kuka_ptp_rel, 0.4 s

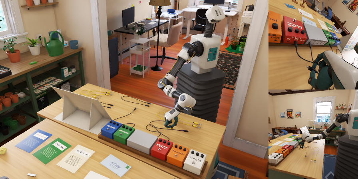R joints -1 41 100 6 -103 99, 344 -542 67, 1 2 -100, -15 -99 -2, 0, tips 18 35 106, 20 56 108, 7 45 63, -10 43 56, -22 42 51. Torso joints 430. Base. Camera 1379 -1299 1051, -80 37 -48, 42 91 0

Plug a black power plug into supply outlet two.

PTP_REL {A1 2.45, A2 4.34, A3 -6.71, A4 8.44, A5 -1.83, A6 10.00}
GRIP(0.1)
SET_thumb({thumb_x 1.1, thumb_y -0.7, thumb_z 0.7})
